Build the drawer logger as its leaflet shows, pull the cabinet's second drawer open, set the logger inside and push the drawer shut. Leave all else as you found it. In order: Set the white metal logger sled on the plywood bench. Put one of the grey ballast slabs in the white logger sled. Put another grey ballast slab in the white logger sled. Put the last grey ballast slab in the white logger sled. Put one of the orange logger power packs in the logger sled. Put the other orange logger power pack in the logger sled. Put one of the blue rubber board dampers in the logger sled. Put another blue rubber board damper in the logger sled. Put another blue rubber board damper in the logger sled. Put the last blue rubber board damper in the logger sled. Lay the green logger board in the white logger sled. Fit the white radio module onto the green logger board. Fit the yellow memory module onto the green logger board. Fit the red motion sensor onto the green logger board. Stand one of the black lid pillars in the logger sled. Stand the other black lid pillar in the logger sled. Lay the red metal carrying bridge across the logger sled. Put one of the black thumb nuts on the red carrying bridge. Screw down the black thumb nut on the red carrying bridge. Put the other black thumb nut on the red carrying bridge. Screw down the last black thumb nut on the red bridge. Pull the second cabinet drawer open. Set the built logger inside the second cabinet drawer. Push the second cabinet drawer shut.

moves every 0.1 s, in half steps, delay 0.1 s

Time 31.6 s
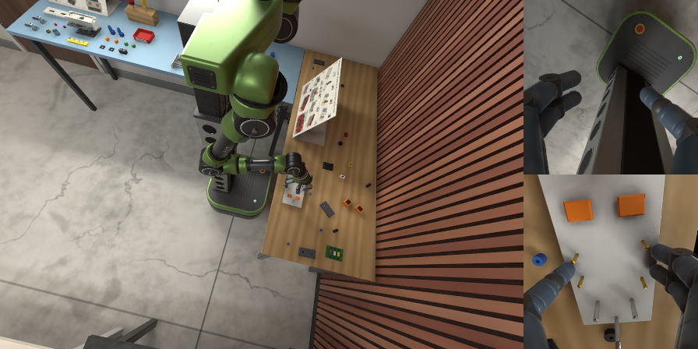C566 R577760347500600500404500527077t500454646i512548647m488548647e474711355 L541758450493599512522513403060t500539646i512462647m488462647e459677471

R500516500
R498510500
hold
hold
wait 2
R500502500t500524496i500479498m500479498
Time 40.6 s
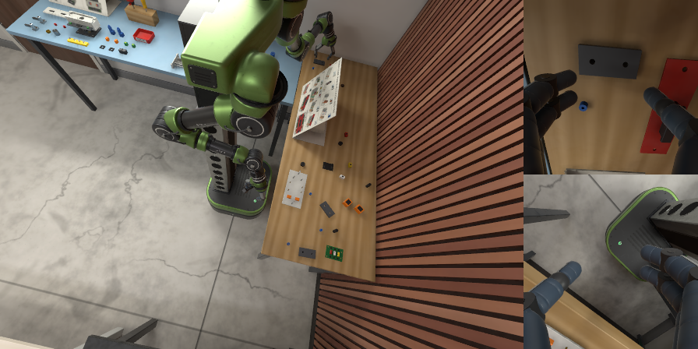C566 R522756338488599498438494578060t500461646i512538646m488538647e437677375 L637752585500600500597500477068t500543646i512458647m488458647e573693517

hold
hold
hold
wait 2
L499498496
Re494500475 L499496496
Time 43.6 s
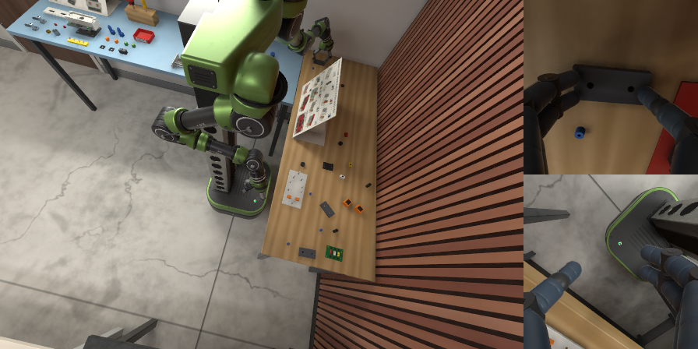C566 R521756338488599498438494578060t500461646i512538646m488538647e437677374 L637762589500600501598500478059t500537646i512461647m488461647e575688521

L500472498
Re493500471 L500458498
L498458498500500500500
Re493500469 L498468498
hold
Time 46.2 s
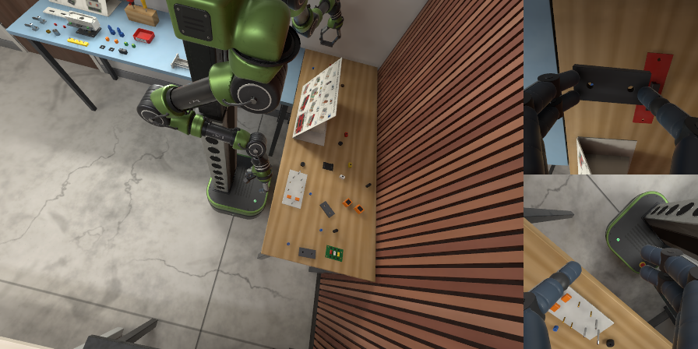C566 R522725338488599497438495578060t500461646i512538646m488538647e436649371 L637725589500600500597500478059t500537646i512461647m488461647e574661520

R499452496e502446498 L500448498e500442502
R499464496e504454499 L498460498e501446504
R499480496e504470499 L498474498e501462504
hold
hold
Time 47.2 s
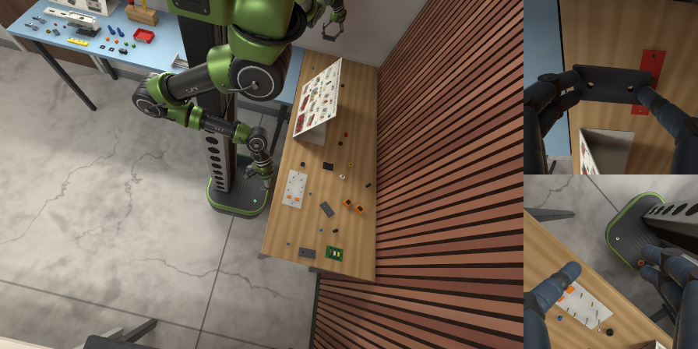C566 R522717338488599497438495578060t500461646i512538646m488538647e436638372 L637717589500600500597500478059t500537646i512461647m488461647e574650520

L529502463502514502500
L553506433502524502500
L570508411503532503500
L583514387503540503500
L589516374503544503500
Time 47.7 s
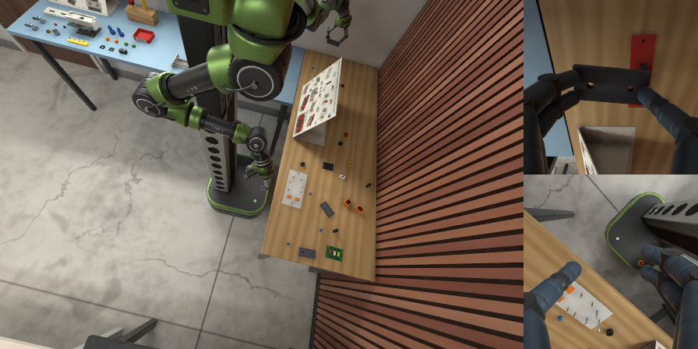C566 R522717338488599497438495578060t500461646i512538646m488538647e437638372 L647719577498600502593502462059t500537646i512461647m488461647e579652515

L588518361502546502500
L585520356502548502500
L579518349502548502500
L574516346502548502500
L567516340502548502500
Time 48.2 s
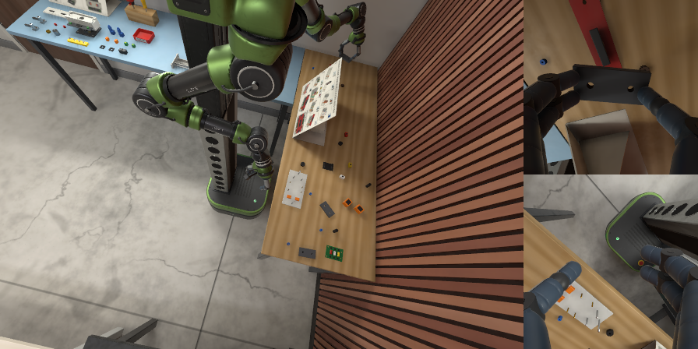C566 R522717338488599497438494578060t500461646i512538646m488538647e437638372 L664723548498600505575505434059t500537646i512461647m488461647e586655502

L560516339502550502500
L550516339502550502500
L542516341502550502500
L534516339502550502500
L527516336500550502500
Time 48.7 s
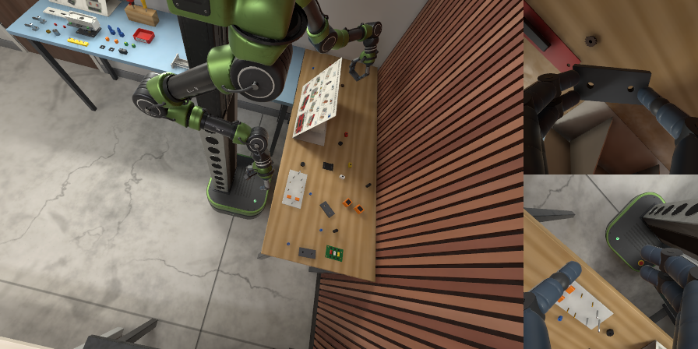C566 R522717338488599497438494578060t500461646i512538646m488538647e437638372 L675727519498600507551507414059t500537646i512461647m488461647e590658491

L518518334500550502500
L512516331500550502500
L506514333502550500500
L500514334502550500500
L490514336500552500500
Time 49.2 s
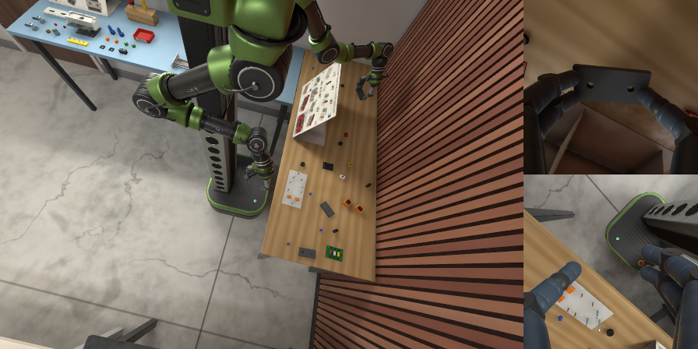C566 R522717337488599497438494578060t500461646i512538646m488538647e436638372 L679731486500600509519509402059t500537646i512461647m488461647e593660478

L482512336500552500500
L474512336500552500500
L467514335500552502500
L459516337498552502500
L453518343498554502500
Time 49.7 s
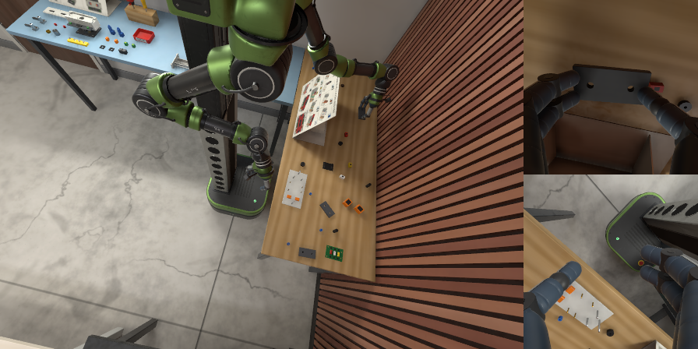C566 R522717337488599498438494578060t500461646i512538646m488538647e436638372 L674734450503599510479510403059t500537646i512461647m488461647e591663461

L443518347498554502500
L434516353498554500500
L424514353498554500500
L416514355498554502500
L407514359498554502500
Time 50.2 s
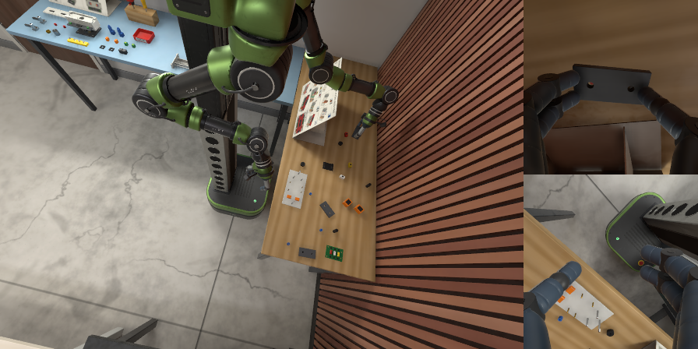C566 R522717337488599498438494578060t500461646i512538646m488538647e436638372 L663738422505600508447509416059t500537646i512461647m488461647e587666452

L402512364498554502500
L397514371498556502500
L392514376498556502500
L388516384498556502500
L381518389497556505500
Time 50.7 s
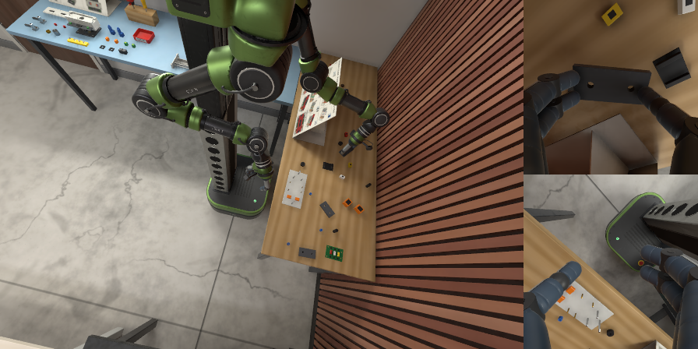C566 R522717337488599498438494578060t500461646i512538646m488538647e436638372 L641742393507600505417508445059t500537646i512461647m488461647e577669440

L372518395497556505500
L365514401497558505500
L359512409499558504500
L354512416499558506500
L348512425499558506500
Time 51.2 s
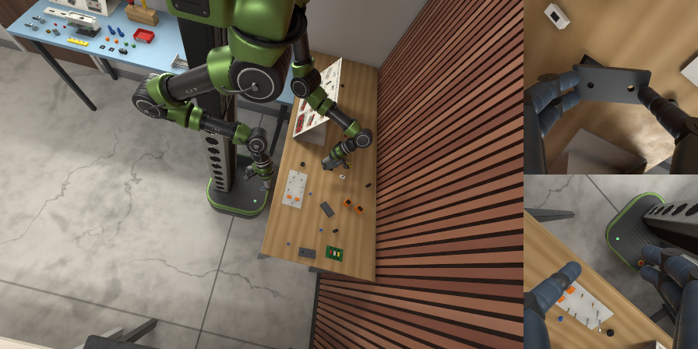C566 R522717337488599498438494578060t500461646i512538646m488538647e436638372 L615745373505600502402505482059t500537646i512461647m488461647e567671433

L346510436497558507500
L350508452497556507500
L361508465499552506500
L386510476499542506500
L417512486499532506500
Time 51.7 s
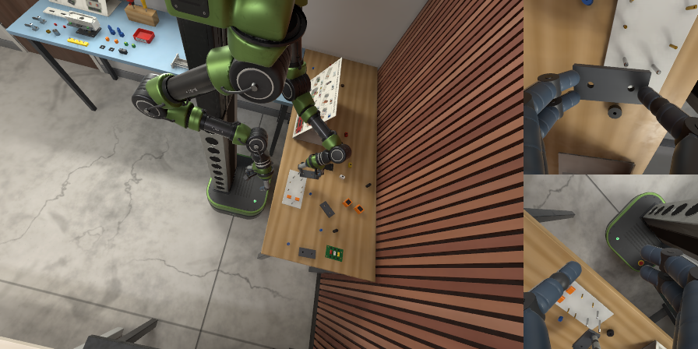C566 R521717337488599498438494578060t500461646i512538646m488538647e437638372 L586747362502600500402502519059t500537646i512461647m488461647e557673430

L449510493
hold
hold
hold
L500498502500500500500
hold
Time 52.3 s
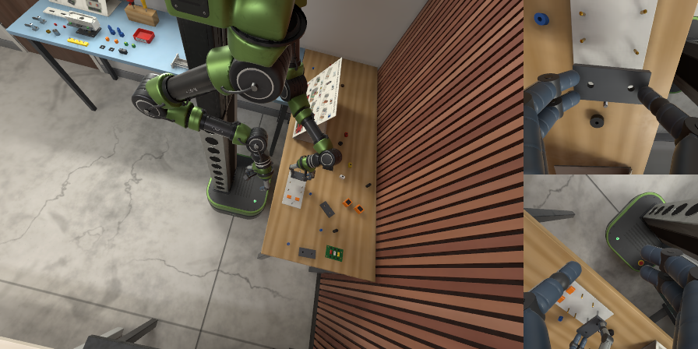C566 R522717337488599498438494578060t500461646i512538646m488538647e436638372 L580749361500600500404500527059t500537646i512461647m488461647e555673429

L503504503
L505516505502500498500
L507524505
L505524503502500498500
L504520501
L502516502
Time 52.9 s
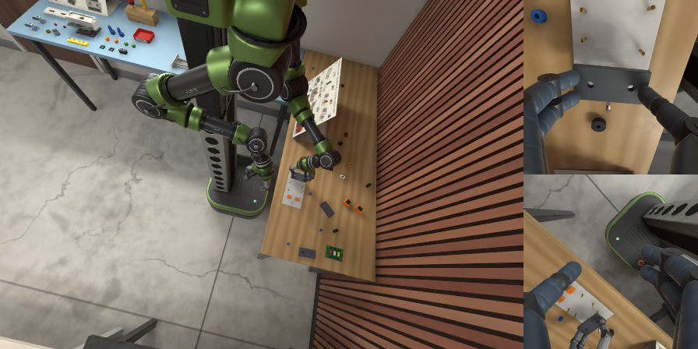C566 R522717337488599498438494578060t500461646i512538646m488538647e436638372 L581753361501600501404500527059t500537646i512461647m488461647e556672428

L500512500
hold
hold
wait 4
L499500504
hold
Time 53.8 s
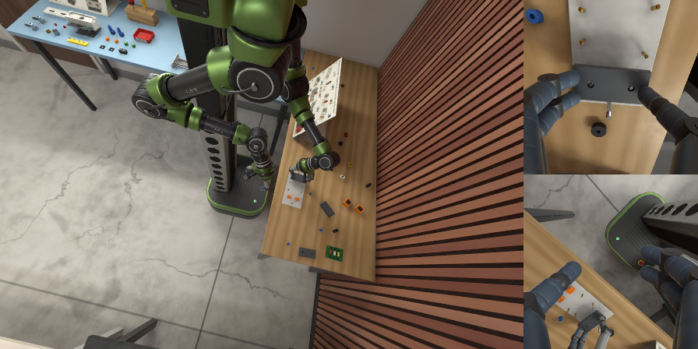C566 R522717337488599498438494578060t500461646i512538646m488538647e436638372 L581755361501600501404501527059t500537646i512461647m488461647e556672427

hold
hold
L501506504
L501514504
L500520502
L500522502
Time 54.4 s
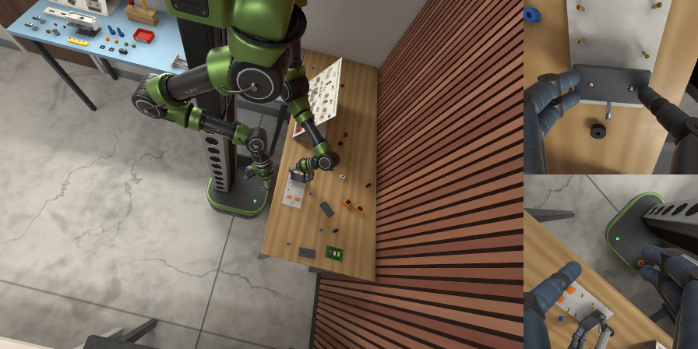C566 R521717337488599498438494578060t500461646i512538646m488538647e436638372 L581756361501600501404501527059t500537646i512461647m488461647e557672427

L500522502
L498520502
L498514502
hold
hold
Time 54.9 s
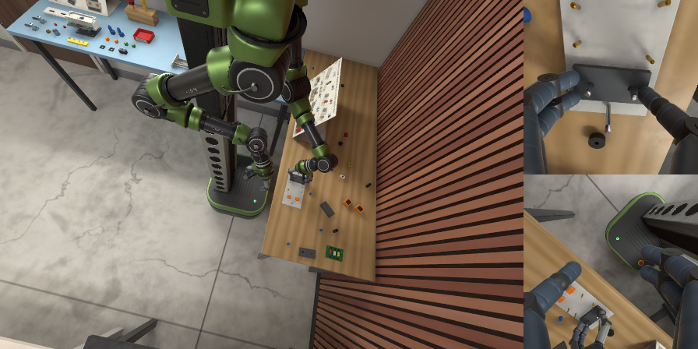C566 R521717337488599498438494578060t500461646i512538646m488538647e436638372 L581760362501600501404501527059t500537646i512461647m488461647e558671425

hold
L500504502t500482496
Lt500488497i500511498m500511498
Lt500499499i500502499m500502499
Lt500507500i500497500m500497500
Lt500508501i500495500m500495500
L498502502t500509500
Lt500506500i500494500m500495500
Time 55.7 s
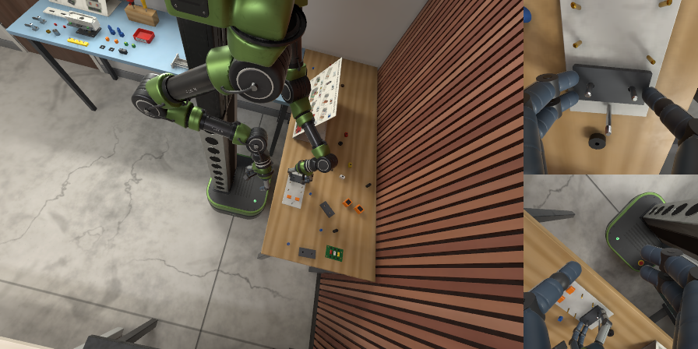C566 R521717337488599498438494578060t500461646i512538646m488538647e436638372 L581761362501600501404501527069t500544646i512458646m488457647e558671425

Lt500504500m500499500
L500498502t500499500
L500490502i500500501
L500478502i500501500m500501500
L500460502i500502500
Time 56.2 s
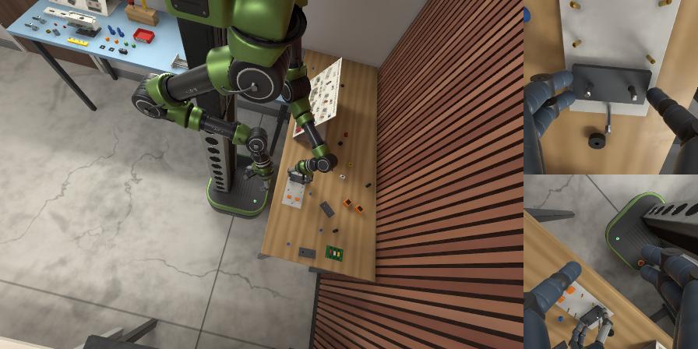C566 R522717337488599498438494578060t500461646i512538646m488538647e436638372 L581760362501600501404501527073t500545645i512455647m488456647e558671425

L500446502
L500444502
L500450502
L500466502
hold
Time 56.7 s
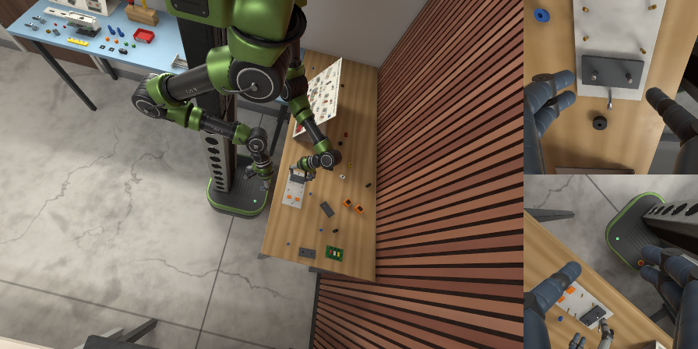C566 R521717337488599498438494578060t500461646i512538646m488538647e436638372 L581751362501600501404501527072t500545645i512456647m488456647e556673428

hold
L500498502
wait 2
R507504503502512500500t500496500i500504500m500505500 L521496501495502497500
R517508504506528499500 L547492500487502495500
R536516504511548495500 L586486499477506491500
